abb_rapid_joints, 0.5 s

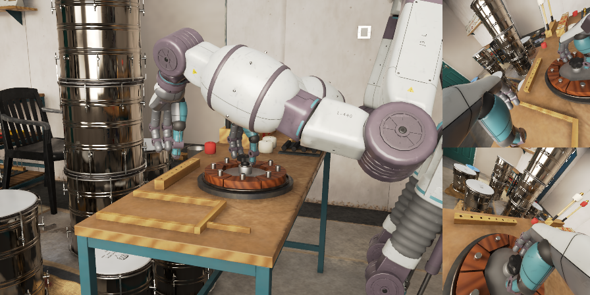R joints 23 -1 -52 109 -33 -114 80, 471 103 89, 0 0 -100, 74 -67 0, 61, tips 22 17 153, 34 99 155, 9 99 155. L joints 16 35 9 110 58 -83 -32, 571 386 165, 0 0 -100, -76 64 0, 57, tips 21 -19 153, 34 -96 155, 9 -97 155. Torso joints 540. Camera 103 1283 390, 34 -91 -22, -94 -35 1
T_ROB_R: MoveAbsJ [23.2,-1.1,-52.4,108.6,-33.3,-114.2,79.6], vmax, fine, tool0;
T_ROB_R: g_MoveTo 61.2;
T_ROB_R: Set_thumb [21.5,17.5,152.9];
T_ROB_R: Set_index [33.6,99.0,154.8];
T_ROB_R: Set_middle [9.0,99.0,154.8];
T_ROB_L: MoveAbsJ [15.8,34.9,8.9,110.1,58.0,-82.6,-32.3], vmax, fine, tool0;
T_ROB_L: g_MoveTo 56.5;
T_ROB_L: Set_thumb [21.4,-19.4,153.1];
T_ROB_L: Set_index [33.7,-96.2,154.7];
T_ROB_L: Set_middle [9.0,-96.6,154.6];
Set_torso [539.7];

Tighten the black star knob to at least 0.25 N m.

T_ROB_R: MoveAbsJ [26.5,12.1,-56.5,117.5,-14.6,-96.0,58.1], vmax, fine, tool0;
T_ROB_R: Set_thumb [21.7,17.2,153.0];
T_ROB_R: Set_index [33.6,99.2,154.8];
T_ROB_R: Set_middle [8.9,99.1,154.8];
T_ROB_L: MoveAbsJ [15.7,34.8,8.8,110.0,58.0,-82.5,-32.3], vmax, fine, tool0;
T_ROB_L: Set_thumb [21.3,-18.7,153.1];
T_ROB_L: Set_index [33.7,-96.1,154.7];
T_ROB_L: Set_middle [8.9,-96.7,154.6];
